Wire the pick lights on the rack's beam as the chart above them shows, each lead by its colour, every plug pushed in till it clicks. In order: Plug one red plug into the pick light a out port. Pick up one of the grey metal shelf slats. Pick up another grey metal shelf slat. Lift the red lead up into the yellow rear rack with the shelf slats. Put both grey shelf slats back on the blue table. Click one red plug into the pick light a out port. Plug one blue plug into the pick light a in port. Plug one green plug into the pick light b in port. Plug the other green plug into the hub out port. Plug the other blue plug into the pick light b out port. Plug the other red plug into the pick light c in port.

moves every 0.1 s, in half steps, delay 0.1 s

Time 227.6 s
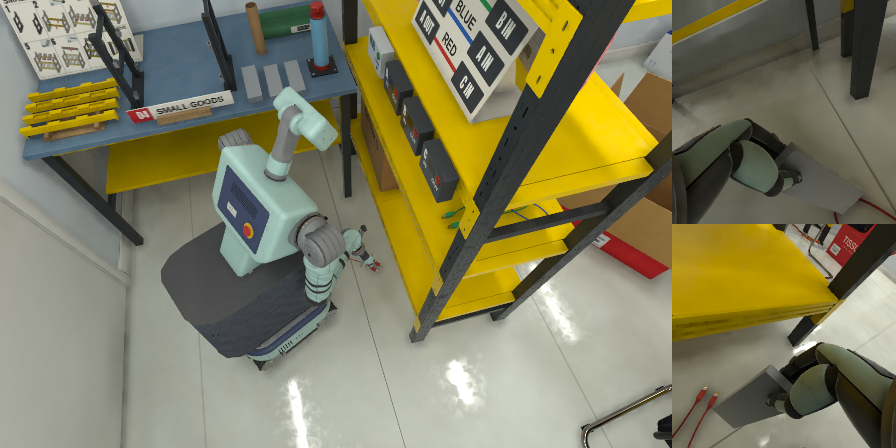C560 R511883430498595532568525431008t514528604i518549605m504550605e465816367 L448917494538592510556486418009t513472604i517451605m504451605e401817474

L474496506
L476498502
L480496502
L485496502
L491496501
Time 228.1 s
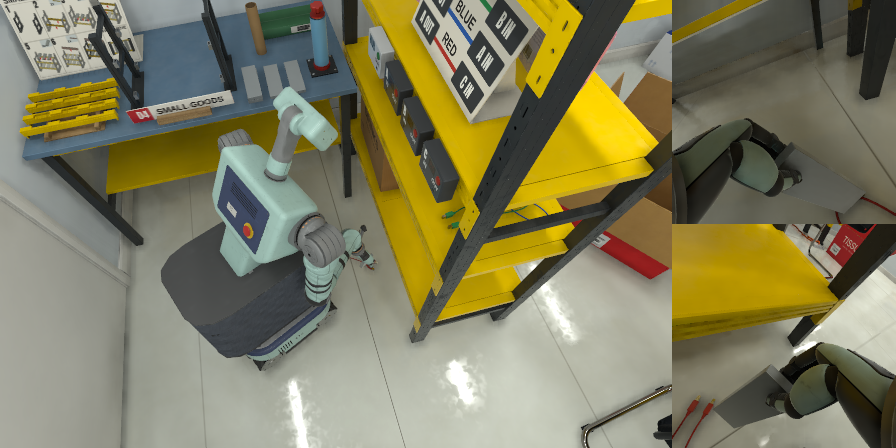C560 R511883430498595532568525431008t514528604i518549605m504550605e465816367 L442917496538592510556486418009t513472604i517451605m504451605e394817475

hold
hold
hold
hold
hold
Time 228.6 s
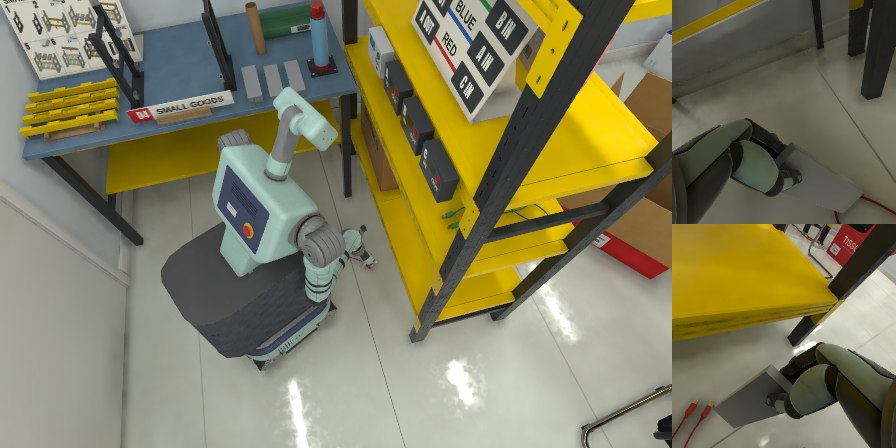C560 R511883430498595532568525431008t514528604i518549605m504550605e465816367 L441917496538592511556486418009t513472604i517451605m504451605e393817475

L502496499
hold
hold
hold
hold
L496496498498500501500
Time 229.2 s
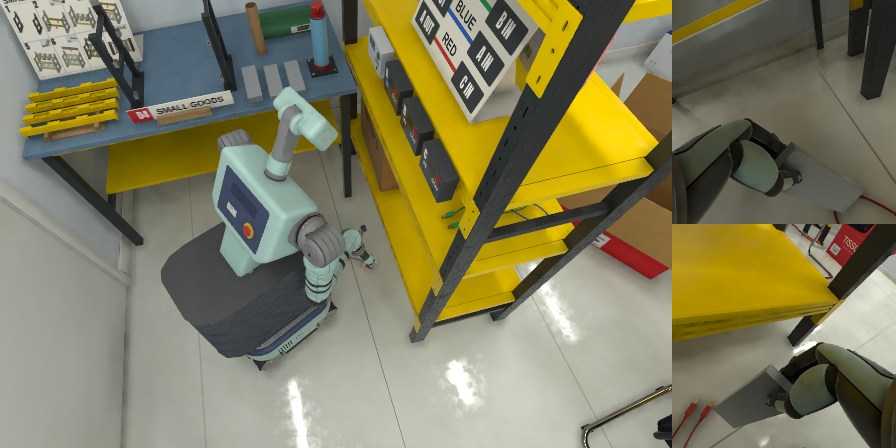C560 R511883430498595532568525431008t514528604i518549605m504550605e465816367 L441917496538592511556487418009t513472604i517451605m504451605e393817475

L493496495498500504500
L489494493499498505500t503481493m500506498
L487494489497498506500
L484494488496500509500
L483492491496500509500
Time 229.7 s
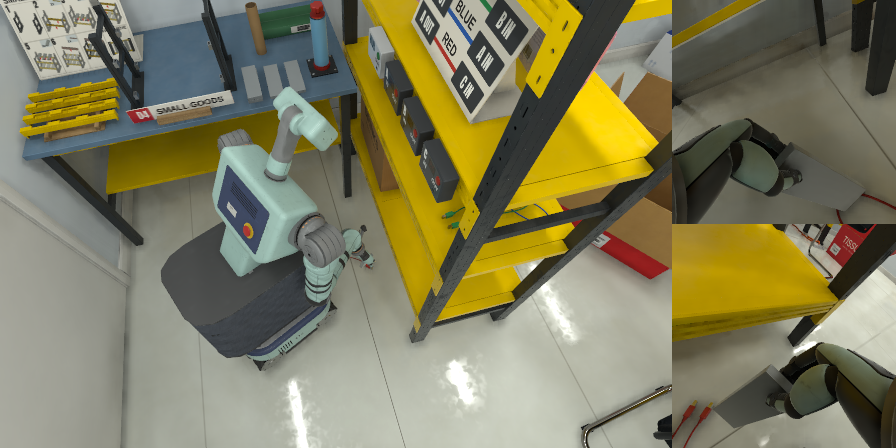C560 R511883430498595532568525431008t514528604i518549605m504550605e465816367 L439916494534594509557487419009t514472604i517451605m504451605e392817474

L487494494497500506500
L493496495499500505500
L496496498
hold
hold
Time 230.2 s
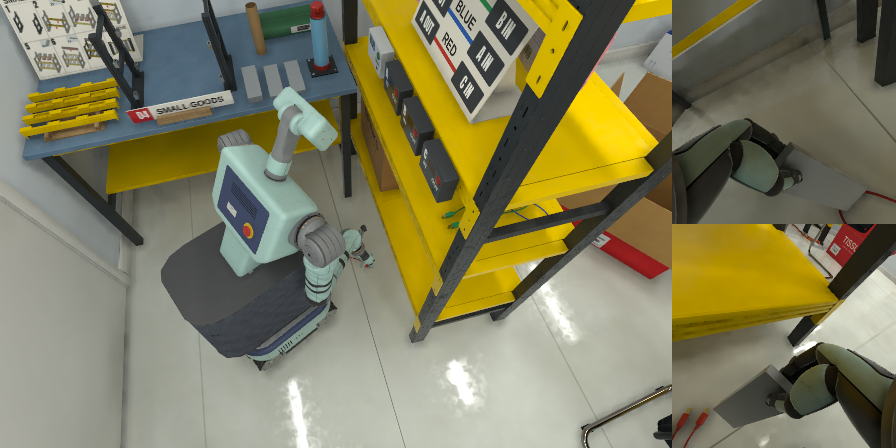C560 R511883430498595532568525431008t514528604i518549605m504550605e465816367 L436916492528596507558489419009t514472604i517451605m503451605e391817474

hold
B497499500
B489495500
B479491500
B469486500
